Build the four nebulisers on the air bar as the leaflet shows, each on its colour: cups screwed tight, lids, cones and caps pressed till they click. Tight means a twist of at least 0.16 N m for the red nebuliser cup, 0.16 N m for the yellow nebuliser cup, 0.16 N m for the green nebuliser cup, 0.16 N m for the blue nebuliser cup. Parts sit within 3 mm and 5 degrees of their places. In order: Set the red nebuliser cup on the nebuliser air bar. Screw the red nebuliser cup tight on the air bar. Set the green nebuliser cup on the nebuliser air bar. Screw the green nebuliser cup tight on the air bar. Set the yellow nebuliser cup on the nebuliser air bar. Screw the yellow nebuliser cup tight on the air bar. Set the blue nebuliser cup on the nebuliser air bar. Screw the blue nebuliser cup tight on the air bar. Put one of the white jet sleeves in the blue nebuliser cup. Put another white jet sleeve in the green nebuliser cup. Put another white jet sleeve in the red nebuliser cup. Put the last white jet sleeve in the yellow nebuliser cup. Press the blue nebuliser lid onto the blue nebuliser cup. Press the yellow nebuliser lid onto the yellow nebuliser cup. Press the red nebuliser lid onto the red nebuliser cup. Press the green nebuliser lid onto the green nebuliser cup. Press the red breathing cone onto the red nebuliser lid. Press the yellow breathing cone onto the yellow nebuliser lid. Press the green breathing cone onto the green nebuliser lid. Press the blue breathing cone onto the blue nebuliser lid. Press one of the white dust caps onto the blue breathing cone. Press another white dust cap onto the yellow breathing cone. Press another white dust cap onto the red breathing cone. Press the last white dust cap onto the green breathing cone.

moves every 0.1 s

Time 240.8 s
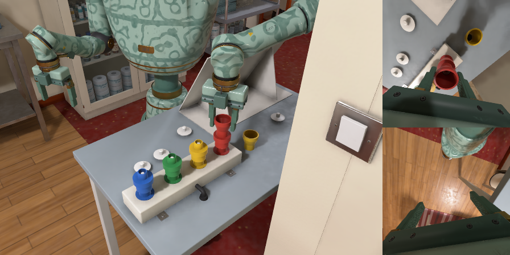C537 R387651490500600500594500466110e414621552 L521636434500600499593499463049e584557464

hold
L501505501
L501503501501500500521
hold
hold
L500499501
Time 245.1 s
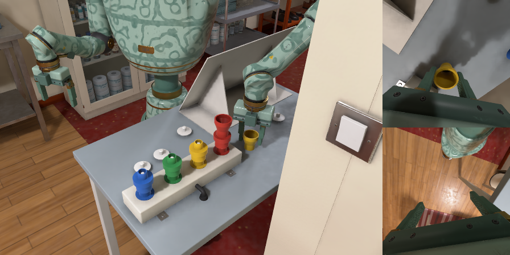C537 R387651490500600500594500466110e414621552 L545662451501600499593499463046e593557475

hold
L500497500
L499491500
L499485500
L500479501
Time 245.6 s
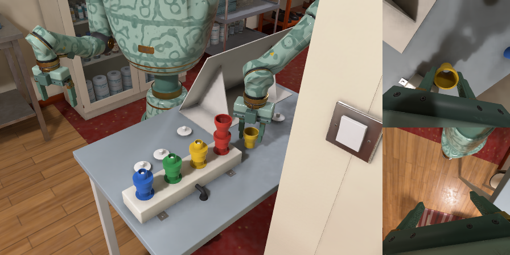C537 R387651490500600500594500466110e414621552 L545659451501600499593499463047e594556476

L500481501
L500491501
hold
hold
L500499500
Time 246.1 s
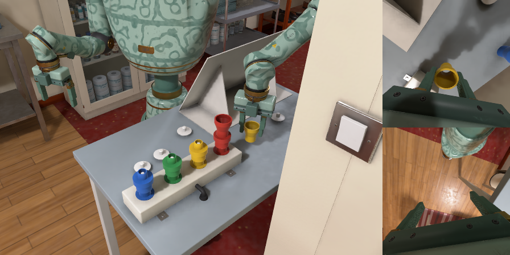C537 R387651490500600500594500466110e414622552 L545654451501600499593499463047e595554478

L500498500
L500491500
L499481500
L499470500
L498462500
